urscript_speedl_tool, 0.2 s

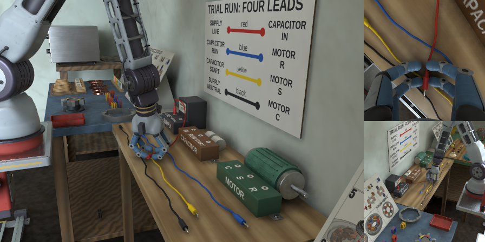R -91 401 950, 7 98 19, 95 -1 -32, 8, tips 19 -13 131, 18 11 131, -18 15 130, -18 -11 131. Base. Camera 404, 0 29 96, 100 0 0

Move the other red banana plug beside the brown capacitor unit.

speedl(in_tool([0.000, 0.000, 0.000, 0.00, 0.00, 0.00]), a=5)
rq_move(255)
set_thumb([0.000, 0.018, 0.001])
set_index([0.000, -0.014, 0.000])
set_middle([0.000, 0.000, 0.000])
set_ring([0.000, 0.007, 0.000])
set_base([0.000, 0.000, 0.00])
